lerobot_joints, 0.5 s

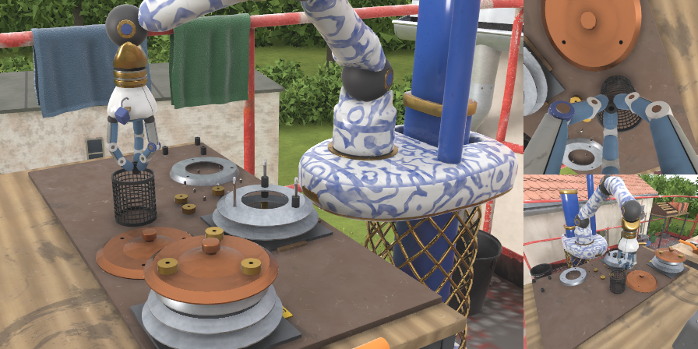R joints -26 43 -43 80 31 69 39, 597 -5 947, 1 1 -100, 50 -86 0, 9, tips 0 -12 146, 11 6 146, -11 6 146. Torso joints 495. Base. Camera 955 1092 1361, -46 -81 -36, -87 50 0
{"j1.pos": -25.9, "j2.pos": 42.8, "j3.pos": -43.5, "j4.pos": 79.7, "j5.pos": 30.6, "j6.pos": 68.8, "j7.pos": 39.1, "grip.pos": 6, "thumb_x.pos": 0.0, "thumb_y.pos": -11.9, "thumb_z.pos": 145.9, "index_x.pos": 11.2, "index_y.pos": 6.3, "index_z.pos": 146.2, "middle_x.pos": -10.8, "middle_y.pos": 5.7, "middle_z.pos": 145.7, "t1.pos": 495.0, "forward.pos": 0.0, "left.pos": 0.0, "turn_left.pos": 0.0}

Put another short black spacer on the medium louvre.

{"j1.pos": -46.1, "j2.pos": 27.4, "j3.pos": -47.5, "j4.pos": 102.4, "j5.pos": 23.4, "j6.pos": 60.4, "j7.pos": 49.7, "grip.pos": 0, "thumb_x.pos": 0.0, "thumb_y.pos": -0.7, "thumb_z.pos": 140.0, "index_x.pos": -4.8, "index_y.pos": -3.7, "index_z.pos": 136.2, "middle_x.pos": 4.2, "middle_y.pos": -1.0, "middle_z.pos": 137.2, "t1.pos": 495.0, "forward.pos": 0.0, "left.pos": -0.1, "turn_left.pos": 0.0}
